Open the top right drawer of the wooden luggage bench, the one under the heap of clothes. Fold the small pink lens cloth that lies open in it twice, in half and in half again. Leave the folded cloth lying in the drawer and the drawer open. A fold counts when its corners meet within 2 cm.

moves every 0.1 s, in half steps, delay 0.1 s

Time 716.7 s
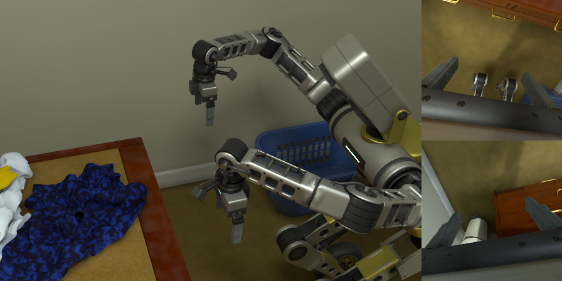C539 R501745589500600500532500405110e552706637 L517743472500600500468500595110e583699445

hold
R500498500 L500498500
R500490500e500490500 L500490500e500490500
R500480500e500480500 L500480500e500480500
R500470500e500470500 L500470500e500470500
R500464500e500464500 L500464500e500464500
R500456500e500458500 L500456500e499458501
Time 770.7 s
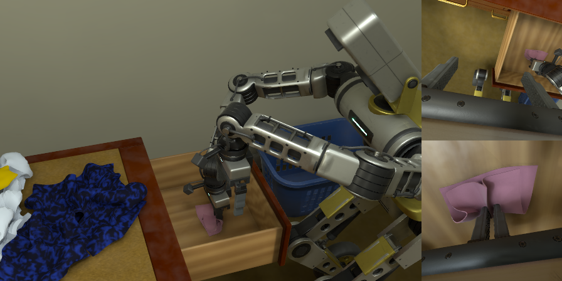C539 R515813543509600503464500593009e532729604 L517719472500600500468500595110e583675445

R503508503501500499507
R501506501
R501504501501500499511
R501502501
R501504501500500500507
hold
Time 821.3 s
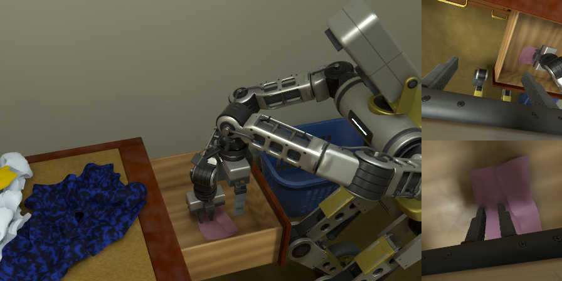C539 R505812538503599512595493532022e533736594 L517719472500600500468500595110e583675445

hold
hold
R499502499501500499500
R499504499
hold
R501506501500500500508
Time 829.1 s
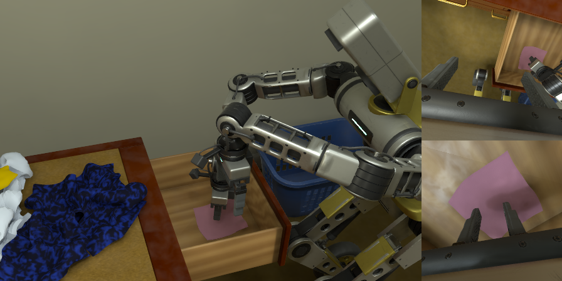C539 R514804539496600505501495600039e532729605 L517719472500600500468500595110e583676445

R505498509496466496500
R507498507497466494504
R505498509497470494500
R504498507496474496500
R504500504497480497500
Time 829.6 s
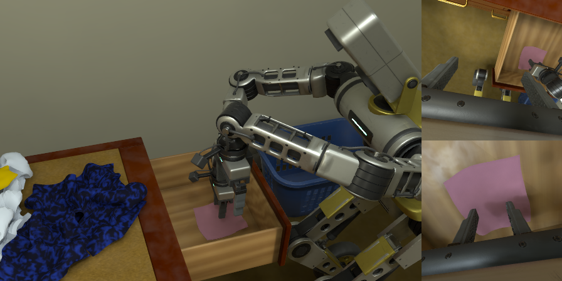C539 R515803541499600502472498596049e532728608 L517719472500600500468500595110e583676445

R501500501499490499500
R501500501500496500500
hold
R500500500
hold
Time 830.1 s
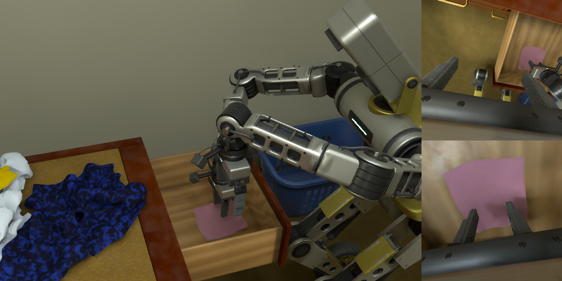C539 R516803542500600500463500593049e533728609 L517719472500600500468500595110e583676445

R500502500
R500514500
R497526500
R497532500
R500534500
R501530501
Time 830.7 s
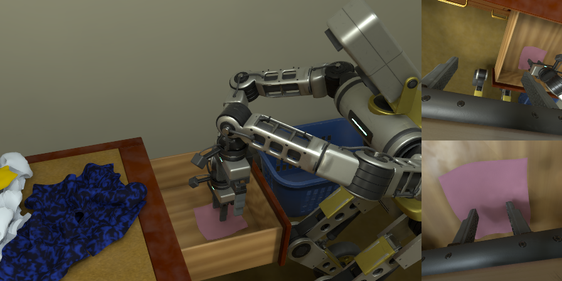C539 R516810542500600500463500593049e533731608 L517719472500600500468500595110e583676445

R500522500
hold
R500502500
R497500500500502500500
hold
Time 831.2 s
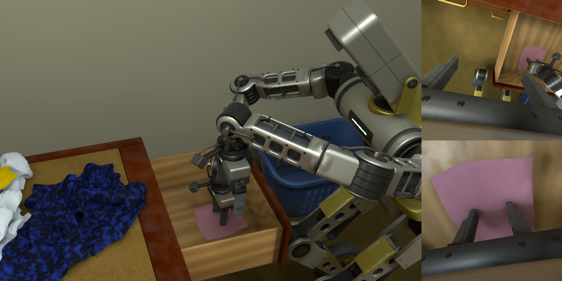C539 R516812542500600500463500593049e533732607 L517719472500600500468500595110e583676445

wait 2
R501502501
R500504500500498500500
R500506500
R500506500
R500506500
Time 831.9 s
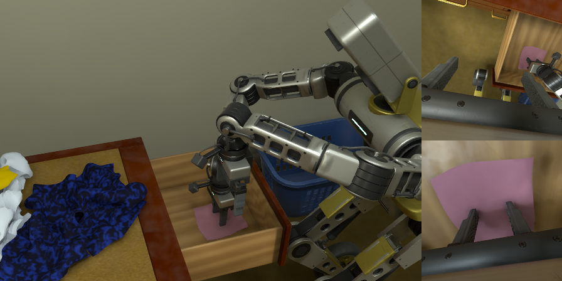C539 R515813542500600500463500593049e533733607 L517719472500600500468500595110e583675445

R499506499500500500494
R500506500
R504506502500500500490
R501506501
R500506500500500500493
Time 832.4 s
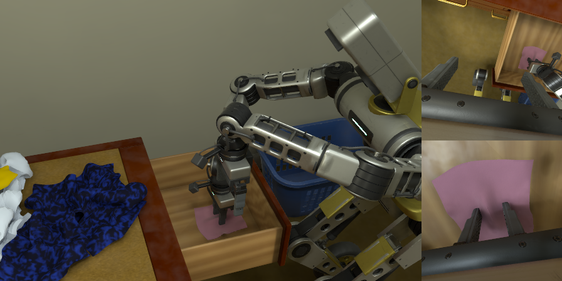C539 R515813542500600500463500593037e533733607 L517719472500600500468500595110e583676445

R501506501
R503506503500500500494
R501506501
R500506500501500499494
R501506501
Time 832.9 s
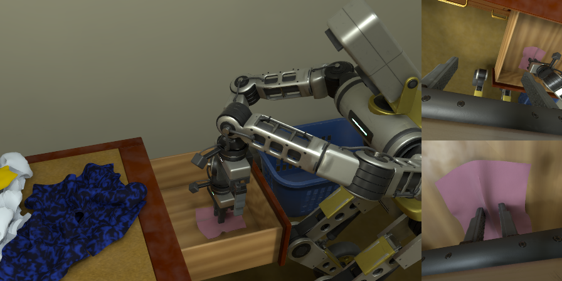C539 R515813542500600500463500593019e533733607 L517719472500600500468500595110e583676445

R503506503500500500493
R501506501
R500506500500500500496
R501506501
R503506503500500500495
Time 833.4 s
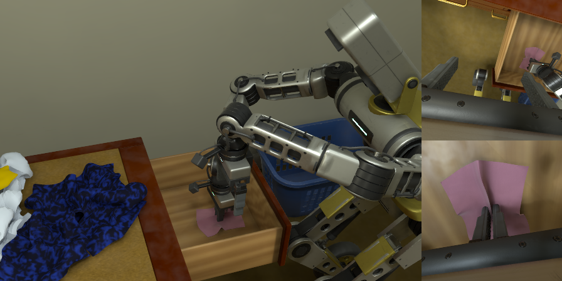C539 R515813541500600500463500593006e533733607 L517719472500600500468500595110e583676445

R501506501
R499506501
hold
hold
R499502501
R499494501
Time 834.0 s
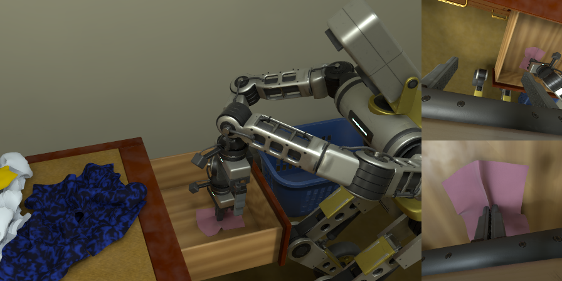C539 R515813541500600500463500593002e533733607 L517719472500600500468500595110e583676445

R500478503
R503458503
R501446504
R498440507
R498444507
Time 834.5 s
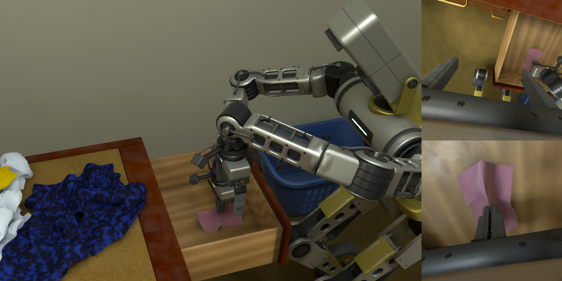C539 R515803543499600500463500593002e533729610 L517719472500600500468500595110e583676445

R498454507
R498474504
hold
R500500500
hold
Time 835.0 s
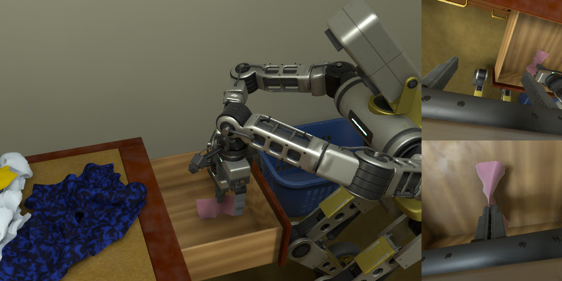C539 R515795544500600500463500593002e533725612 L517719472500600500468500595110e583676445

hold
hold
hold
hold
hold
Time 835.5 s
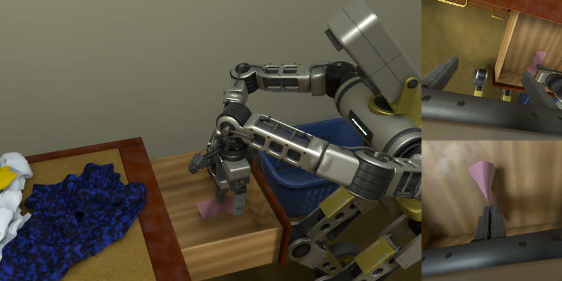C539 R515795544500600500463500593002e533725612 L517719472500600500468500595110e583676445

hold
hold
hold
hold
hold
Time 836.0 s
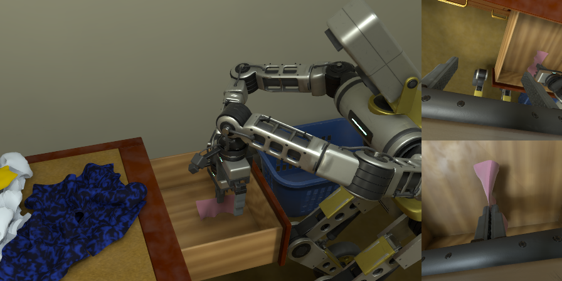C539 R515795544500600500463500593002e533725612 L517719472500600500468500595110e583676445

hold
hold
hold
hold
hold
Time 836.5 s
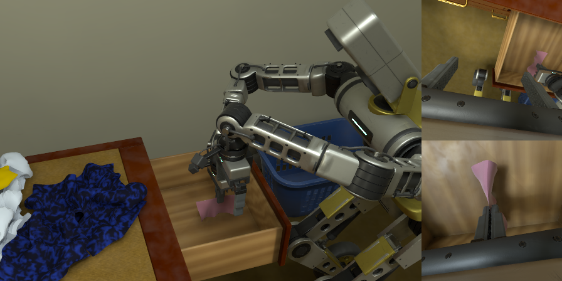C539 R515795544500600500463500593002e533725612 L517719472500600500468500595110e583676445

hold
hold
hold
hold
hold
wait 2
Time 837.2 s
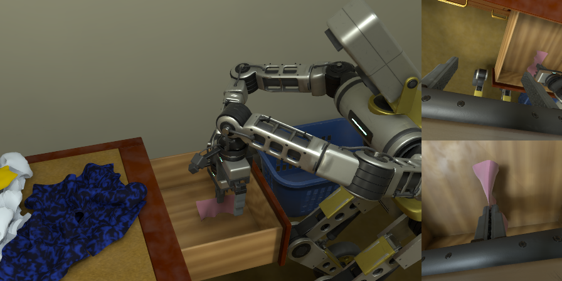C539 R515795544500600500463500593002e533725612 L517719472500600500468500595110e583676445

R502504496504500502500
R504508490511500503500
R505516482520502506500
R508522476525502509500
R510524473524500510500
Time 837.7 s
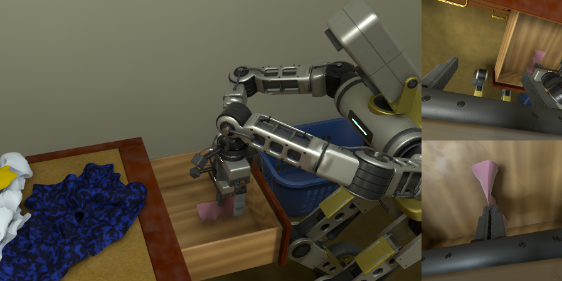C539 R516798541496599511464489592002e530726602 L517719472500600500468500595110e583676445

R510524473522500509500
R510526473521500508500
R510526473518500507500
R510524473515500507500
R509522475514500506500
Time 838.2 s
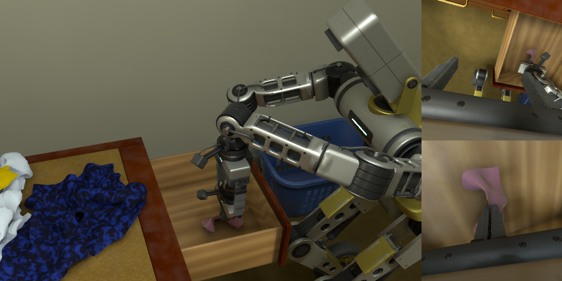C539 R519805533489595530465468588002e531730584 L517719472500600500468500595110e583676445

R509520475511500503500
R509520475508500503500
R509516478507500504500
R507512482504500502520
R503506489499498499500e502498487
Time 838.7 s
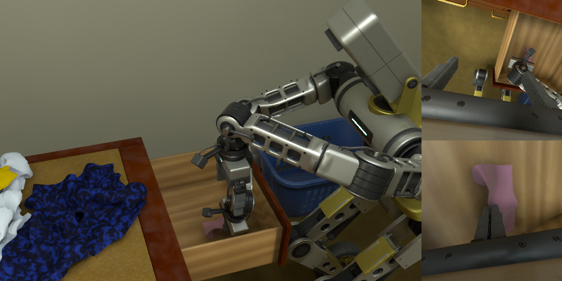C539 R522810527485591539467459585005e533734573 L517719472500600500468500595110e583676445

R503498494493498498500
R502492496490500498500
R503492494487500495500
R504486490480500491500
R505480487472502488508
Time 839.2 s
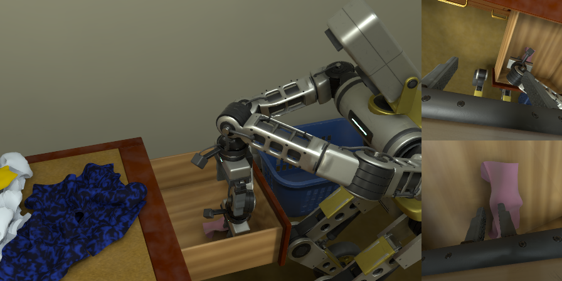C539 R522809525488594531465467588022e532732577 L517719472500600500468500595110e583676445

R503478492471510489500
R500478497473518490506
R500478500476524490500
R500478503478526491504
R497484506480528491500
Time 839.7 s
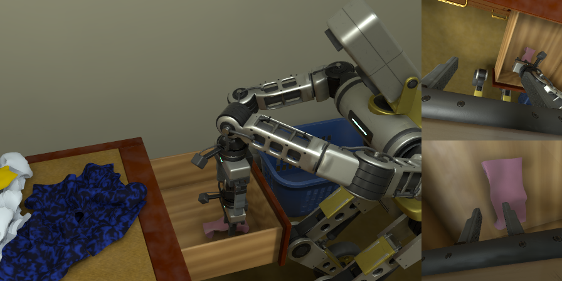C539 R523802523500600506477494597041e531732591 L517719472500600500468500595110e583676445

R496490510486532491500
R495496513492534494500
R495500515496536496500
R495502515497536494500
R495504515497536494503
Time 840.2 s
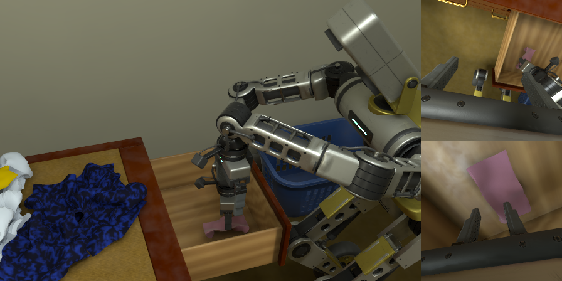C539 R522801526506600496505504600041e532733599 L517719472500600500468500595110e583676445

R495502515497536494500e502498520
R495502515497534494500
R494502514497534494500
R495504515497536494500
R494504517499536493500
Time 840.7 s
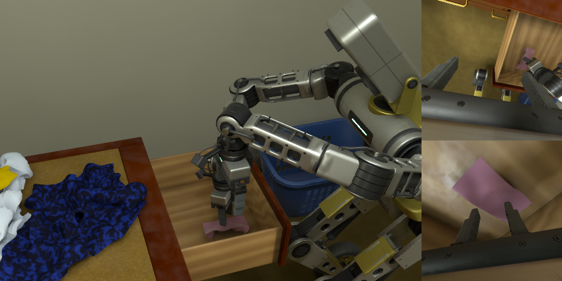C539 R520801531509599490542505591044e533734606 L517719472500600500468500595110e583676445

R493502515497536494503
R493502515497536494500
R495504515497536494503
R494502514497536494500
R493502515497534494500
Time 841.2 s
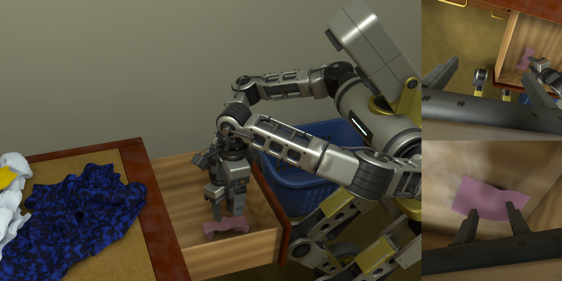C539 R519802535511598484571504570048e536735612 L517719472500600500468500595110e583676445

R494502517497534494500
R494502514497536494500
R494502514499534496500
R495504513499528496500
R496502510499520496500
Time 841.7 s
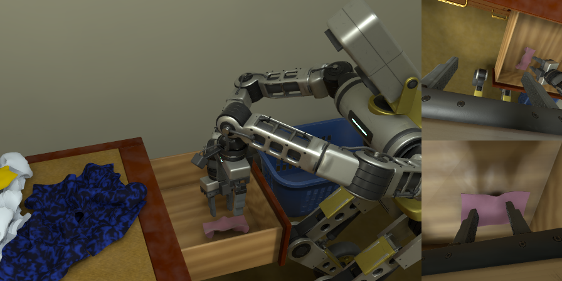C539 R517803539509597479590501543048e538736617 L517719472500600500468500595110e583676445

R498500504499512499500
R499500501
hold
hold
hold
R502500496504500502504
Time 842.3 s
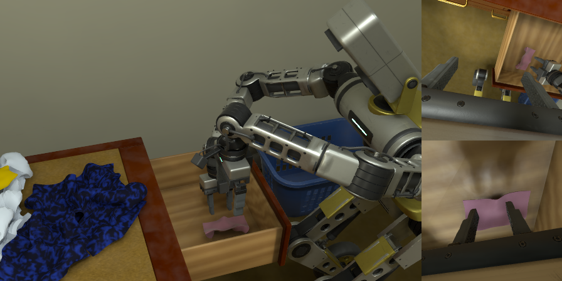C539 R516803540509597477593500536048e539736618 L517719472500600500468500595110e583676445

R503500492508500503511
R506502483515502505500e484492469
R508504479521504508507
R509504475528504509500
R510504473529504511506
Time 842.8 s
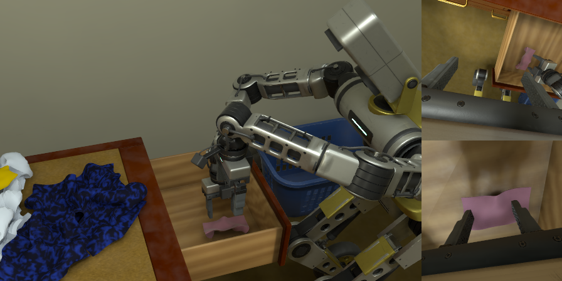C539 R518804536504599491594500535066e534735608 L517719472500600500468500595110e583676445

R509508472527504510500
R509514475521504508500
R508524479513502505500
R506532483
R505532487
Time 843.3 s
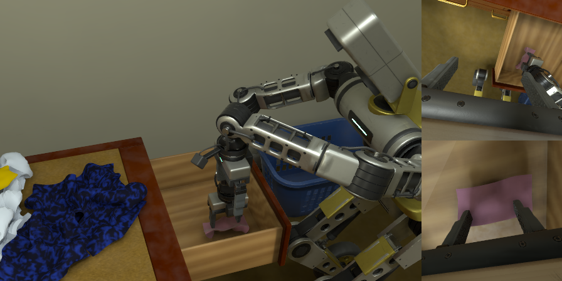C539 R520808529497599510595500532072e533738593 L517719472500600500468500595110e583676445

R503522492500500500500
R503510494
hold
hold
hold
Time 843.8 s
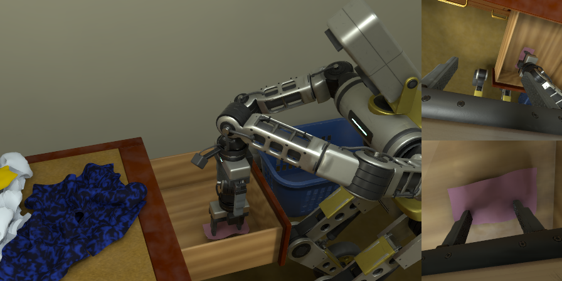C539 R521812528497599510595500532072e534739592 L517719472500600500468500595110e583676445

hold
R499502501
R499506501
R499508499
R500508497
R500506497
R503506494
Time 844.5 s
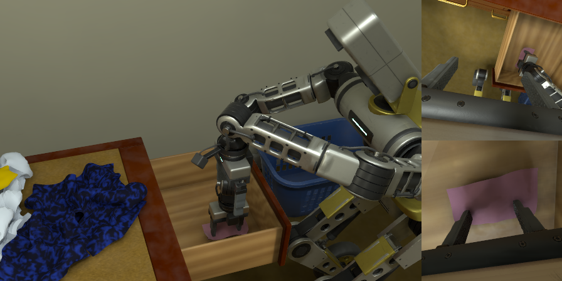C539 R521812528497599510595500532072e534740591 L517719472500600500468500595110e583676445

R504506493
R504506493
R503504494
hold
hold
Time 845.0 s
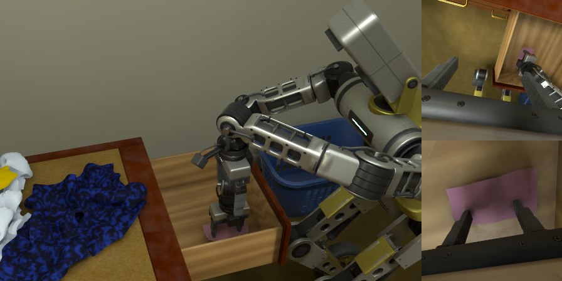C539 R521812526497599510595500532072e534740590 L517719472500600500468500595110e583676445

hold
R503506497
R503504494
R504504493
R504504493
R504504493
R503506494
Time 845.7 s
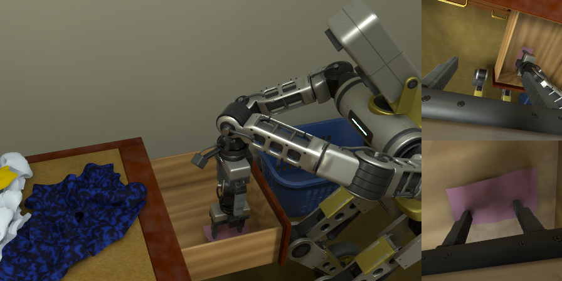C539 R521812525497599510595500532072e534740589 L517719472500600500468500595110e583676445

R502506496
hold
hold
R501504499500500500494
R501506499
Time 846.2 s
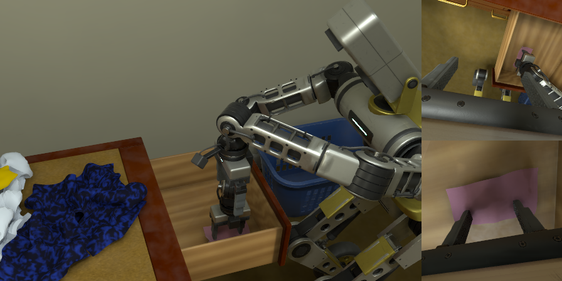C539 R521812524497599510595500532072e534740588 L517719472500600500468500595110e583676445

hold
R503508500
R503508500500500500495
hold
R500508500500500500495
hold
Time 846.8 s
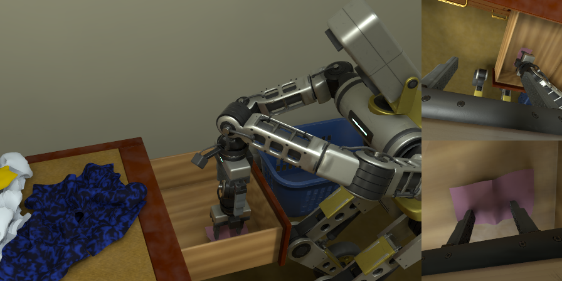C539 R522812524496599510595500532062e534740588 L517719472500600500468500595110e583676445

R501506501500500500495
hold
R501508501501500499495
hold
R501508501500500500500
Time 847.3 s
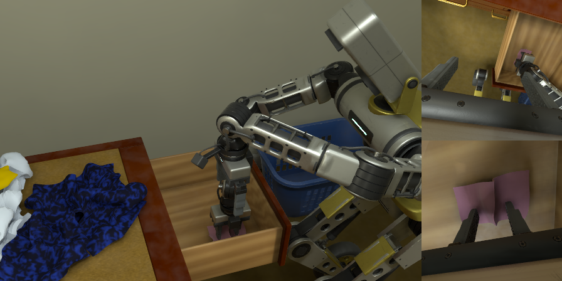C539 R522812524497599510595500532047e534740588 L517719472500600500468500595110e583676445

hold
hold
R501508501501500499493
hold
R501508501500500500494
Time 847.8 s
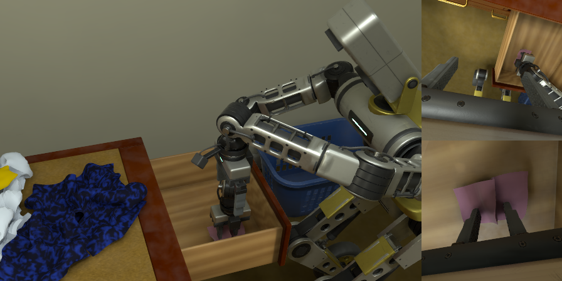C539 R522812524497599510595500532040e534740588 L517719472500600500468500595110e583676445

hold
R501508501501500499494
hold
R501508501500500500494
hold
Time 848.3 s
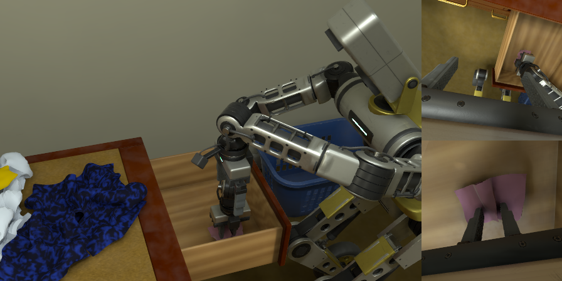C539 R522812524497599510595500532029e534740588 L517719472500600500468500595110e583676445

R501508501501500499493
hold
R501508501500500500494
hold
R500508503501500499495
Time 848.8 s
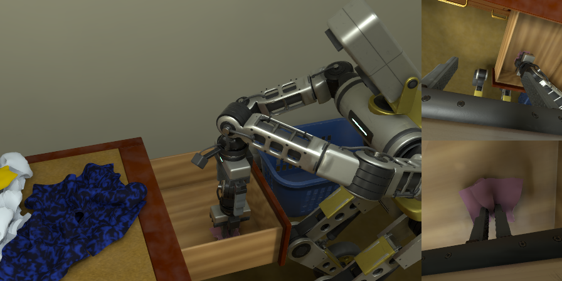C539 R522812524497599509595500532012e534740588 L517719472500600500468500595110e583676445

R501508501
hold
R503510503500500500500
hold
R501510504
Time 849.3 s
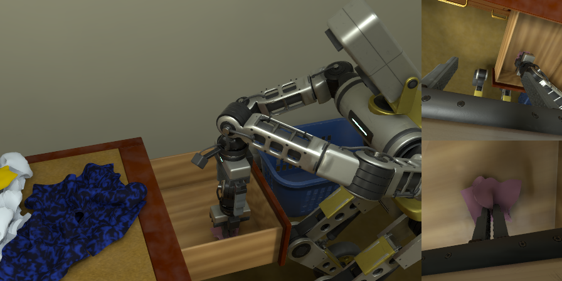C539 R521812524497599510595500531007e534740588 L517719472500600500468500595110e583676445

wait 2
R501506504
R501500504
R501488501
R501474501
R500460500500500500495
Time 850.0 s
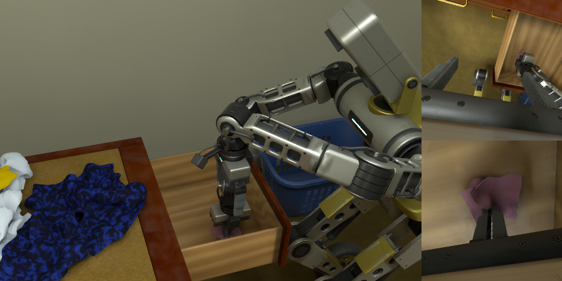C539 R522810524497599510595500531005e533739589 L517719472500600500468500595110e583676445

R499456499
R500462500
R501472499
R500484500
R500496500
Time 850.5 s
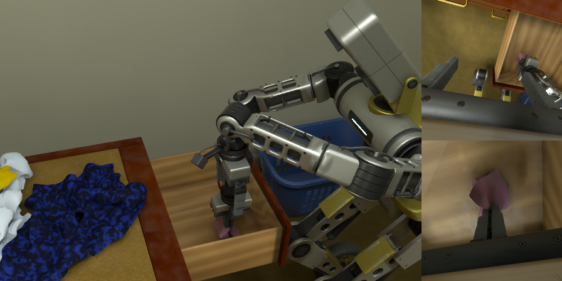C539 R522801524497599510595500531004e532736590 L517719472500600500468500595110e583676445

hold
hold
hold
R500510500
R500522500
R501532499
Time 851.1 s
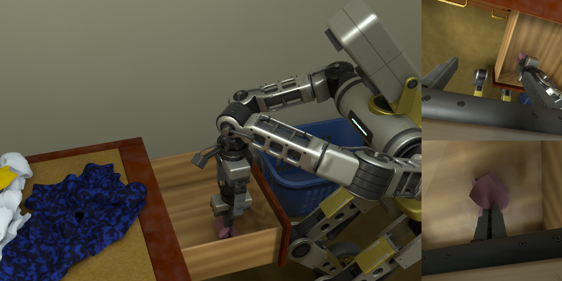C539 R522803524497599510595500531004e532737590 L517719472500600500468500595110e583676445

R500534497
R500532500
R500528500
R500522500
R500516500
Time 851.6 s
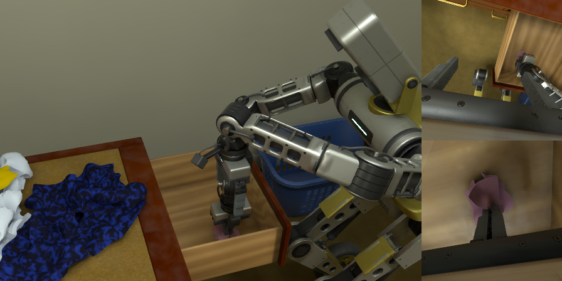C539 R522810524497599510595500531004e534740589 L517719472500600500468500595110e583676445

R500510500
hold
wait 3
R501508501
R501508501500498500500
R500506503
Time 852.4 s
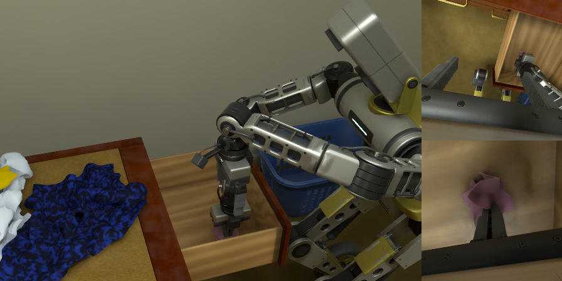C539 R522812524497599510595500532004e534741588 L517719472500600500468500595110e583676445

R500506503500500500510
R500506500500500500505
R500504500500500500507
R500502500
R500502503
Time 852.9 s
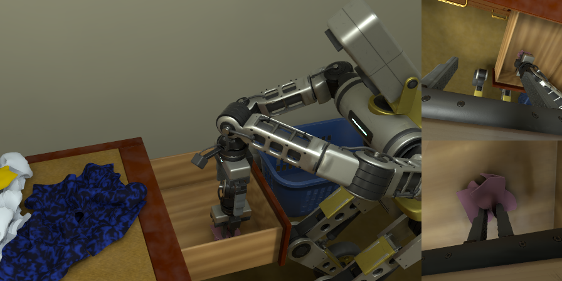C539 R522812524496599510595500532016e534741588 L517719472500600500468500595110e583676445

hold
hold
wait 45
R500502500500500500508
hold
hold
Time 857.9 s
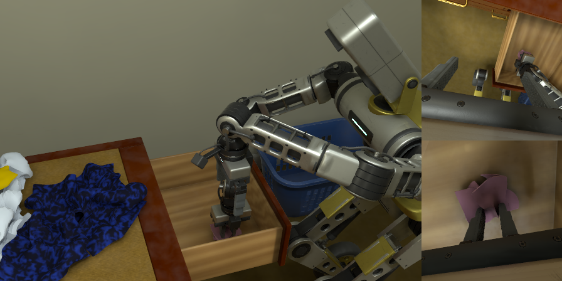C539 R522812524496599510595501532024e534741589 L517719472500600500468500595110e583676445

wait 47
R500502500501500499508
hold
R500502500500500500500
hold
R500504500500500500508
hold
